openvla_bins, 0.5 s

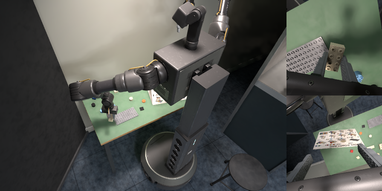R 281 -430 1225, 6 79 61, -94 26 -24, 110. L -245 163 1461, -1 65 76, -99 -11 8, 30. Base. Camera 2022, 1 -65 -76

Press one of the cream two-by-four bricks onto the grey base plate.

128 128 128 128 128 128 255 156 127 132 126 201 212 1 128 128 128
